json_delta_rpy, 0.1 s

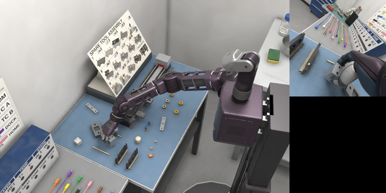R 598 -8 914, 0 0 -100, 57 82 0, 31, tips 13 19 104, 17 62 105, 3 62 105, -10 57 102, -23 58 91. Base. Camera 199 943 2391, 15 -64 -75, -98 -21 -2

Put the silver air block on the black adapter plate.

{"arm": {"position": {"x": -1.7, "y": -9.5, "z": 8.0}, "rotation": {"roll": 0.0, "pitch": 0.1, "yaw": -3.0}, "grip": 0.20}}
